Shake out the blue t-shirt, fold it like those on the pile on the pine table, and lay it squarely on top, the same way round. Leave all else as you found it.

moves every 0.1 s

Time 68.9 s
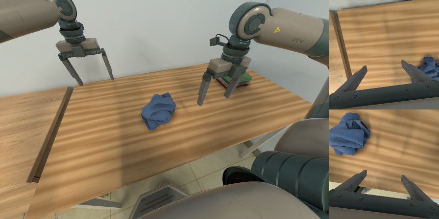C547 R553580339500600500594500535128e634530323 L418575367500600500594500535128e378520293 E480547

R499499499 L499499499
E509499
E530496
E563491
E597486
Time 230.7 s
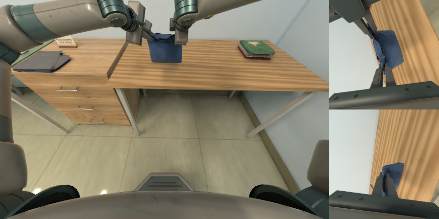C552 R516552411500557582501582443010e590491320 L484551411532553579480585451009e385526324 E500552

R501462514498500500500e494490495 L501461514498500501500
R501461514498500500500e494491496 L501461513
R501462513498500500500e493492497 L501462513499500501500
R501467511e493494498 L501467510499500501500
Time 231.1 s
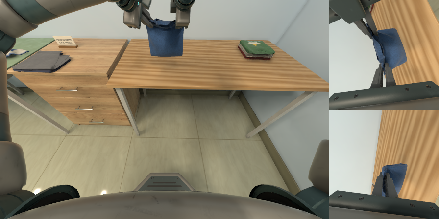C552 R516540416500559581501581441010e588487318 L484539416531555577480583449009e389519324 E500552

R500475507499500500500e494497499 L501475507499500501500
R500485504e496499500 L501484504
R500492501 L501492501
hold
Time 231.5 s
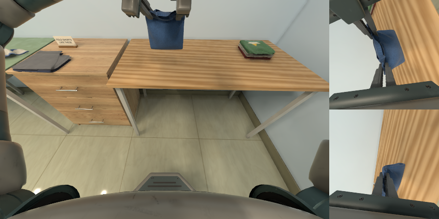C552 R516533418500559580501580441010e587486317 L484533418531556577479583448009e392516325 E500552

R501498499
hold
hold
hold
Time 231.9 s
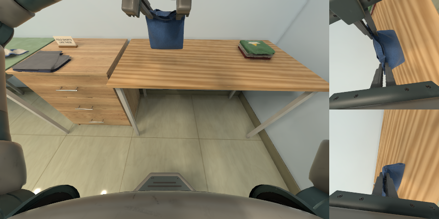C552 R516533418500559581501581441010e587486317 L484533418531556577479583448009e392516325 E500552

hold
hold
hold
hold
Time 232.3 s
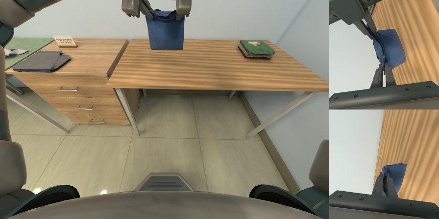C552 R516533418500559581501581441010e587486317 L484533418531556577479583448009e392516325 E500552

hold
B503497498
B509491495
B516484492
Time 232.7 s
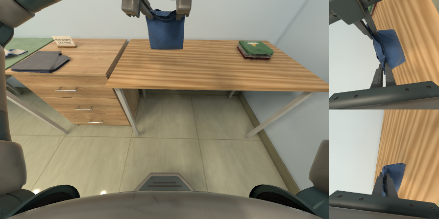C552 R516533418500559581501581441010e588486317 L484532418531556577479583448009e393516325 E500552

R505501501499500501500 L504501501499500501500 B523478489
B529472485
B534467482
B538462480
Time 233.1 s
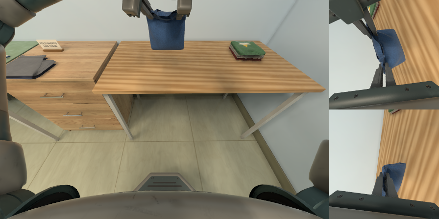C552 R517533418500560580500580440010e588486317 L485533418531557577479582448009e393516325 E500552

B542458478
B546454476
B549451474
B551449473
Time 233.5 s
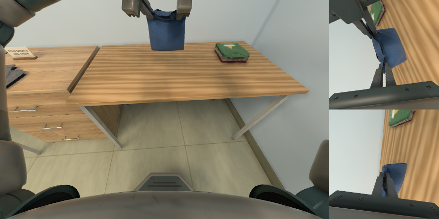C552 R516533418500560580500580440010e588486317 L484533418531556577479583448009e393515325 E500552

B553448472
B553447471
B553447472
B551448473
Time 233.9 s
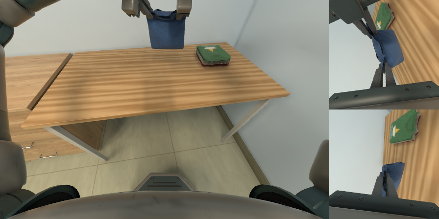C552 R516533418500560580500580440010e587486316 L484533418531557577479582447009e392515324 E500552

B550450474
B547453474
B544457476
B540461479
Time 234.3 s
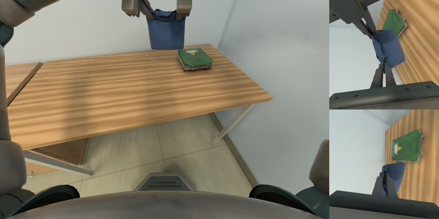C552 R516533418500560580500580440010e587486316 L484533418530557577479582447009e392515324 E500552

B535465482
B530470484
B524476487
B518483490
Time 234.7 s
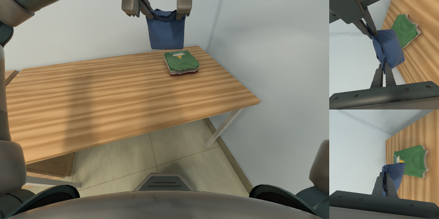C552 R516533418499560580500580440010e587486316 L484533418530557577479582447009e392515324 E500552

B512489494
L497498498
hold
hold
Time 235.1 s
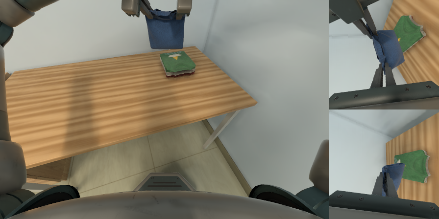C552 R516533418500560580500580440010e587486316 L484533418530557577479582447009e392515324 E500552

hold
hold
hold
hold
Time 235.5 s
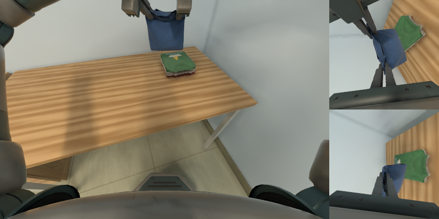C552 R516533418500560580500580440010e587486317 L484533418531557577479582447009e392515325 E500552

hold
hold
hold
hold
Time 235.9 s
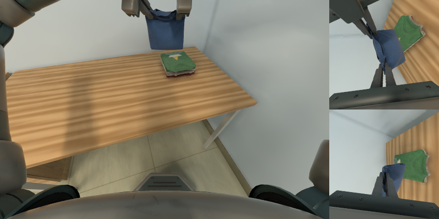C552 R516533418500560580500580440010e587486317 L484533418531557577479582448009e392515325 E500552

hold
hold
hold
hold
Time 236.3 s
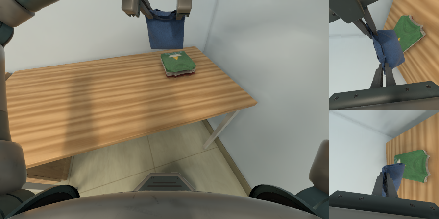C552 R516533418500560580500580440010e587486317 L484533418531557577479582448009e392515325 E500552

hold
hold
hold
hold
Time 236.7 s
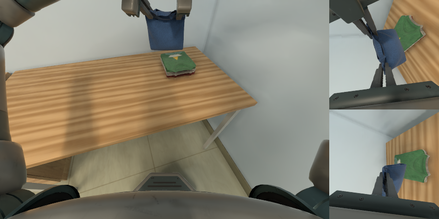C552 R516533418500560580500580440010e587486317 L484533418531557577479582448009e392515325 E500552

hold
hold
hold
hold
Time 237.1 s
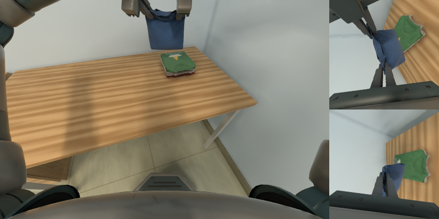C552 R516533418500560580500580440010e587486317 L484533418531557577479582448009e392515325 E500552

hold
hold
hold
hold
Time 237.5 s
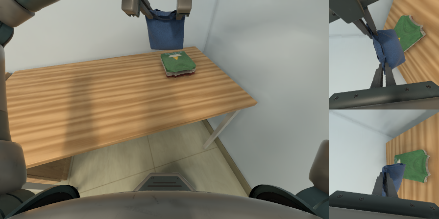C552 R516533418500560580500580440010e587486317 L484533418531557577479582448009e392515325 E500552

hold
hold
hold
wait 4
R503499503500499500500 L503499502500499500500
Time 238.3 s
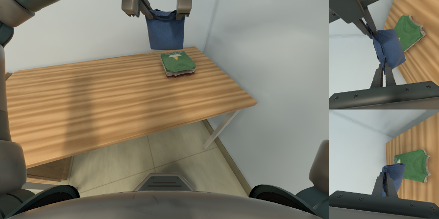C552 R516533418500560580500580440010e587486317 L484533418531557577479582448009e392515325 E500552

R506499508 L505499506500498500500
R510500516500497500500 L509500512500497500500
R512501521500496501500 L512501517500496501500
R513501525501495501500 L513501520501495501500
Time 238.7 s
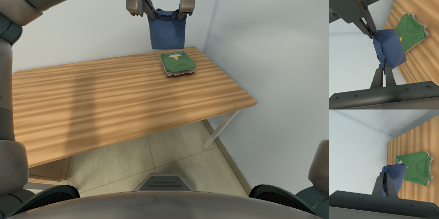C552 R519533424497560580502580440010e589488318 L487533422528557577481582447009e396515327 E500552

R513501525501495501500 L514501520501495500500
R513501525501495500500 L512501520501495500500
R512501525501495500500 L511502519501495500500
R510501525501495500500 L511503519501495500500
